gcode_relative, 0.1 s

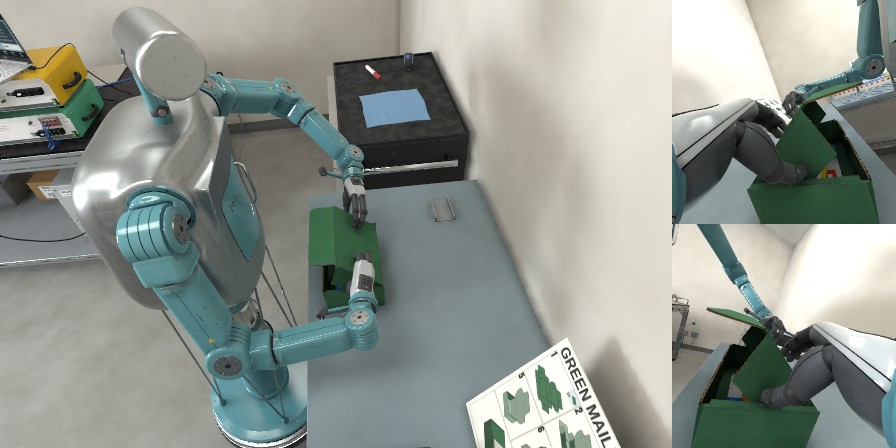R 377 -82 119, -16 68 -71, 42 70 58, 60, tips 15 10 124, 21 85 125, 4 84 125. L 386 103 117, -22 -67 -71, -35 74 -58, 60, tips 16 -10 124, 22 -86 125, 4 -84 125. Base. Camera 366 -775 988, -2 71 -70, 99 -7 -9

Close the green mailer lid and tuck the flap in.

T1 G91 G1 X-0.5 Y-0.1 Z-0.1 A-0.4 B-0.3 C0.2 S57.1
T2 G91 G1 X0.0 Y0.0 Z0.0 A0.0 B0.0 C0.0 S57.5
T2 M100 (thumb) -0.6 0.3 1.1
